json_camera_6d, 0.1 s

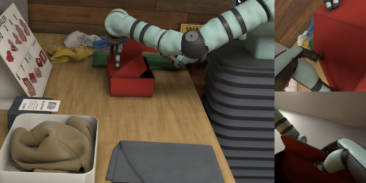R 35 -174 1614, -78 30 -55, -5 -91 -42, 6, tips 12 39 102, 18 56 105, 4 58 104. L -82 -114 1573, -8 90 42, 15 43 -89, 79, tips 16 8 103, 21 -79 107, 3 -90 105. Base. Camera 645, 7 -91 -40
{"right": {"position": [0.035, -0.174, 1.614], "rotation": [0.622, 0.298, -0.724, -0.055, -0.906, -0.420], "gripper": 0.006, "thumb": [0.012, 0.039, 0.102], "index": [0.018, 0.056, 0.105], "middle": [0.004, 0.058, 0.104]}, "left": {"position": [-0.082, -0.114, 1.573], "rotation": [0.986, 0.006, 0.167, 0.148, 0.426, -0.893], "gripper": 0.079, "thumb": [0.016, 0.008, 0.103], "index": [0.021, -0.079, 0.107], "middle": [0.003, -0.090, 0.105]}, "base": [0.000, 0.000, 0.000]}

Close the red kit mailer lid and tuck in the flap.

{"right": {"position": [0.037, -0.169, 1.617], "rotation": [0.638, 0.258, -0.725, -0.132, -0.892, -0.433], "gripper": 0.039, "thumb": [0.012, 0.016, 0.104], "index": [0.018, 0.072, 0.105], "middle": [0.004, 0.073, 0.105]}, "left": {"position": [-0.080, -0.112, 1.573], "rotation": [0.987, 0.009, 0.161, 0.142, 0.420, -0.896], "gripper": 0.079, "thumb": [0.013, 0.010, 0.103], "index": [0.022, -0.073, 0.107], "middle": [0.003, -0.089, 0.105]}, "base": [0.000, 0.000, 0.000]}
